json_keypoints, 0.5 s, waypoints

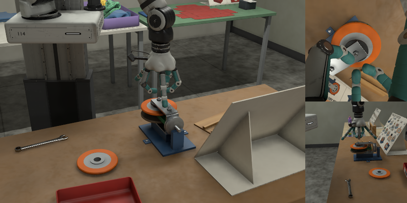R 333 440 145, 0 0 -100, -39 92 0, 22, tips 0 -18 131, 113 -36 130, 11 16 131, -11 16 131, -112 -36 130. Camera 1439 381 664, -89 3 -45, 3 100 1
{"arm": {"points": [333.0, 440.4, 265.5, 341.1, 420.7, 145.5, 324.7, 459.8, 145.5], "thumb": [0.0, -18.3, 130.6], "index": [112.5, -36.4, 129.5], "middle": [11.4, 15.8, 131.2], "ring": [-11.4, 16.2, 131.1], "little": [-112.4, -36.3, 129.7]}}

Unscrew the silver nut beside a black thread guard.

{"arm": {"points": [332.6, 439.8, 242.2, 338.2, 426.4, 122.2, 327.1, 453.9, 122.2], "thumb": [0.0, -13.7, 129.6], "index": [110.2, -36.0, 131.1], "middle": [8.0, 11.6, 129.1], "ring": [-8.6, 11.9, 129.1], "little": [-111.3, -35.9, 130.9]}}
